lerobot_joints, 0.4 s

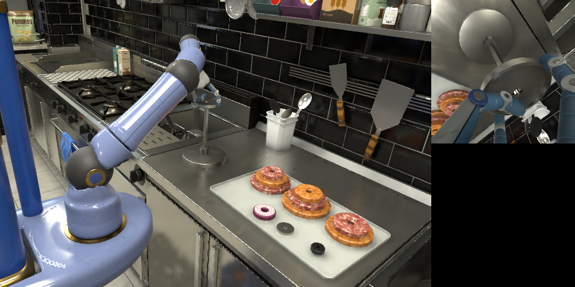R joints 7 52 75 67 -63 78 43, 620 277 254, 33 8 -94, 91 24 34, 86, tips 0 22 116, 59 28 149, -60 27 149. Torso joints 591. Base. Camera -184 -760 673, 59 69 -41, 78 -63 6
{"j1.pos": 6.5, "j2.pos": 52.0, "j3.pos": 74.7, "j4.pos": 66.9, "j5.pos": -63.2, "j6.pos": 78.0, "j7.pos": 42.5, "grip.pos": 61, "thumb_x.pos": 0.0, "thumb_y.pos": 21.9, "thumb_z.pos": 116.2, "index_x.pos": 59.4, "index_y.pos": 28.4, "index_z.pos": 149.2, "middle_x.pos": -59.7, "middle_y.pos": 26.7, "middle_z.pos": 149.3, "t1.pos": 590.6, "forward.pos": 0.0, "left.pos": 0.0, "turn_left.pos": 0.0}

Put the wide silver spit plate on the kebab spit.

{"j1.pos": 7.6, "j2.pos": 52.5, "j3.pos": 73.8, "j4.pos": 70.2, "j5.pos": -63.8, "j6.pos": 75.2, "j7.pos": 44.1, "grip.pos": 50, "thumb_x.pos": 0.0, "thumb_y.pos": 21.8, "thumb_z.pos": 116.3, "index_x.pos": 39.5, "index_y.pos": 24.8, "index_z.pos": 150.6, "middle_x.pos": -39.5, "middle_y.pos": 24.2, "middle_z.pos": 150.8, "t1.pos": 590.7, "forward.pos": 0.1, "left.pos": 0.0, "turn_left.pos": 0.0}
